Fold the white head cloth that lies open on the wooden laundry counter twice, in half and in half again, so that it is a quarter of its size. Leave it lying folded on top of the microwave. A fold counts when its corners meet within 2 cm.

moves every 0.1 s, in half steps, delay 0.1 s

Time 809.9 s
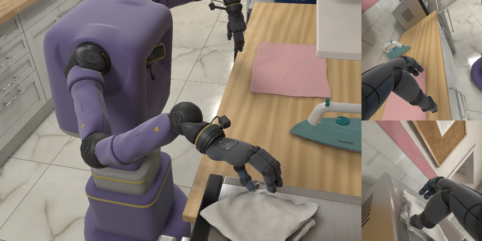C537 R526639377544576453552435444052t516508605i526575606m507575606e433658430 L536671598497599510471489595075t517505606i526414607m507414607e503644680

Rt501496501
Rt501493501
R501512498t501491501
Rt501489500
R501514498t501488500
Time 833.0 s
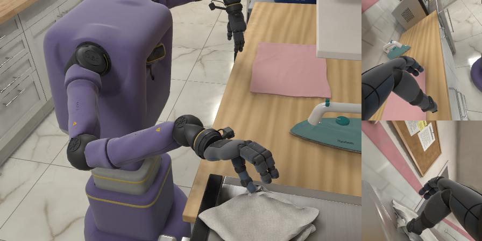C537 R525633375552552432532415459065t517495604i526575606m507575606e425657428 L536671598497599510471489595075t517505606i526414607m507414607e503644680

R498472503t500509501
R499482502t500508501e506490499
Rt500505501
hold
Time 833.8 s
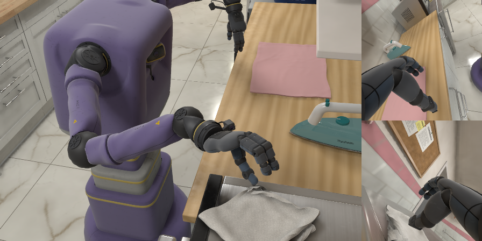C537 R525629377547551428528414457055t517504605i526575606m507575606e430657429 L536671598497599510471489595075t517505606i526414607m507414607e503644680

R504502535495538497500
R502506534495536497500
R501508529496536500500
R499512523497536501500
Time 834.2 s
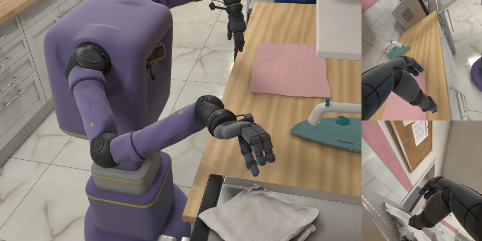C537 R526630383529547417515412455055t517504605i526575606m507575606e439661433 L536671598497599510471489595075t517505606i526414607m507414607e503644680

R500514519497536501500
R499516509498536499500
R500516500500532500500
R497512493500520500500
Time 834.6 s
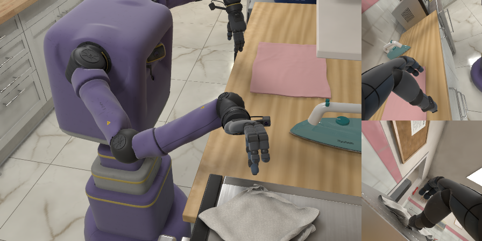C537 R525634386502545411501411455055t517504605i526575606m507575606e453662441 L536671598497599510471489595075t517505606i526414607m507414607e503644680

R496504488
R495500485
R496496483
R498494485
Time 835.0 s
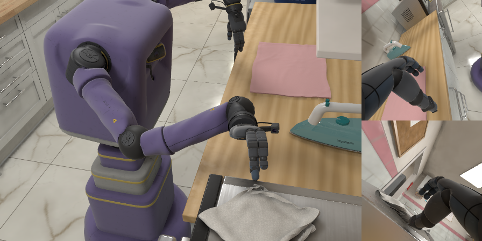C537 R525635384497545411498411455055t517504605i526575606m507575606e454662441 L536671598497599510471489595075t517505606i526414607m507414607e503644680

R497492486
R496490488
R496490488
R497492486
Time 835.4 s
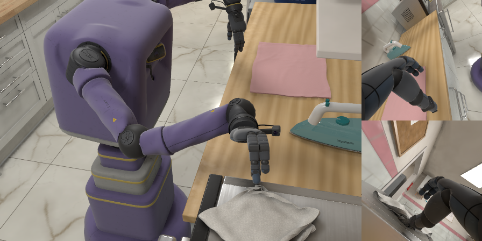C537 R525634381497545411498411455055t517504605i526575606m507575606e455661441 L536671598497599510471489595075t517505606i526414607m507414607e503644680

R497494486
R496496488
R494498487
R496500488
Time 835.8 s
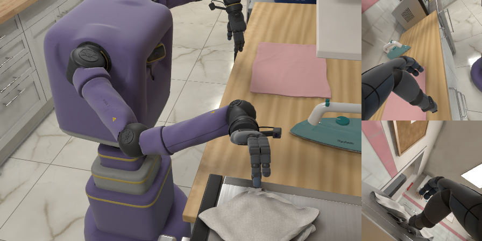C537 R525634378497545411498411455055t517504605i526575606m507575606e455660441 L536671598497599510471489595075t517505606i526414607m507414607e503644680

R496504491
hold
hold
hold
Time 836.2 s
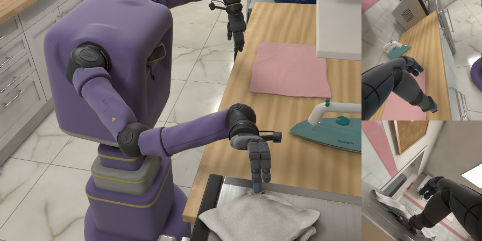C537 R525634375497545411498411455055t517504605i526575606m507575606e455660440 L536671598497599510471489595075t517505606i526414607m507414607e503644680

R496500502
R496504502
R496506502
R496506502e498498499
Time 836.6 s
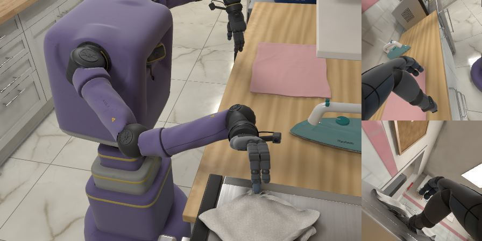C537 R524635376497545411498411455055t517505605i526575606m507575606e454660440 L536671598497599510471489595075t517505606i526414607m507414607e503644680

R497506501
R497506501
R499508502
R499506502
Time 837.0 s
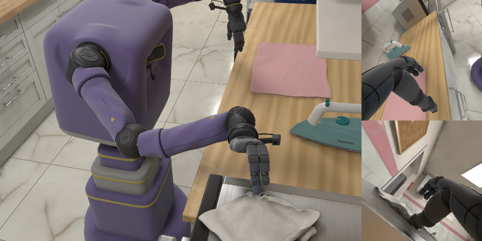C537 R524637376497545411498411455052t517508606i526575606m507575606e453660440 L536671598497599510471489595075t517505606i526414607m507414607e503644680

R498508499t499496500
R498510499t499495500
R498510499t499493500
R498510499t499491500
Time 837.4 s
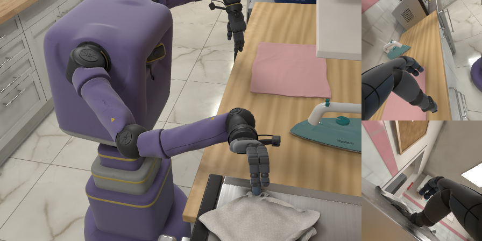C537 R524638376498545411498411455049t517511606i526575606m507575606e453661440 L536671598497599510471489595075t517505606i526414607m507414607e503644680

Rt500489499
Rt500487499
Rt500485499
Rt500484499
Rt500483499
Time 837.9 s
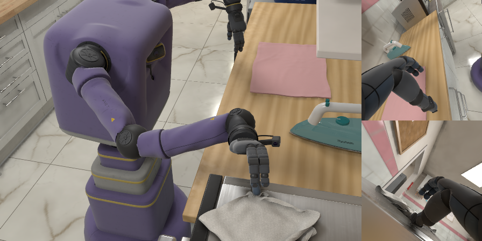C537 R524638376498545411498411455049t517511605i526575606m507575606e453661440 L536671598497599510471489595075t517505606i526414607m507414607e503644680

Rt499483499
Rt499482499
Rt499481498
hold
R498508499t500481497
R498502499t500481497
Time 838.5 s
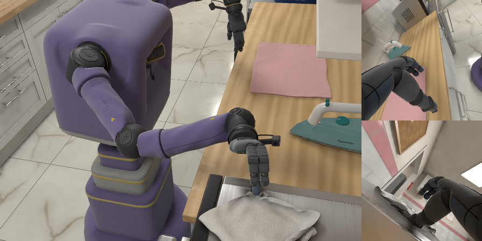C537 R524638376498545411498411455051t517509606i526575606m507575606e453661440 L536671598497599510471489595075t517505606i526414607m507414607e503644680

R499498497
R498496499t500484497
R499496502t500487497
R497494501t500489497
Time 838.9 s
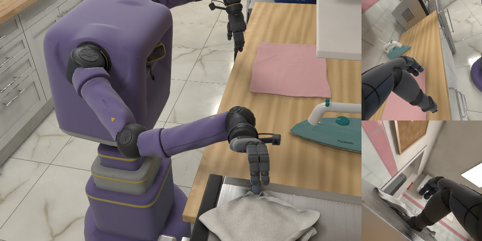C537 R524636376498545411498411455056t517503605i526575606m507575606e454660440 L536671598497599510471489595075t517505606i526414607m507414607e503644680

R497490501t500493498
R497488501t500495498
R499480502
R499472502
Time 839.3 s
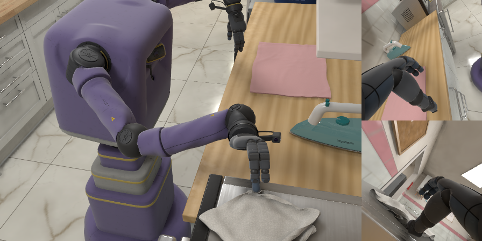C537 R524634376497545411498411455063t517496602i526575606m507575606e454659440 L536671598497599510471489595075t517505606i526414607m507414607e503644680

R497468501t499504502
R496472502t499508503
R496482502t500509503
hold
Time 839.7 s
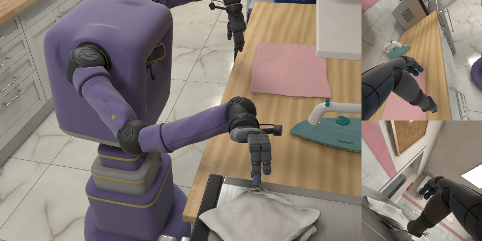C537 R524629376497545411498411455060t516500604i526575606m507575606e455657440 L536671598497599510471489595075t517505606i526414607m507414607e503644680

hold
hold
R496504502
R494512501
